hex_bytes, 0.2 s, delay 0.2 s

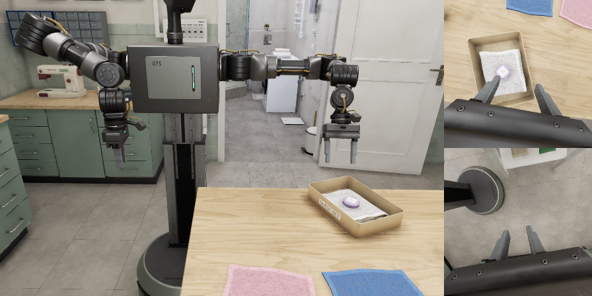R -334 460 956, 0 100 0, 6 0 -100, 35. L 402 452 967, -3 91 -42, -100 0 6, 72. Camera 632, 0 39 92, 100 -1 0

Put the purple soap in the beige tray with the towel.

done
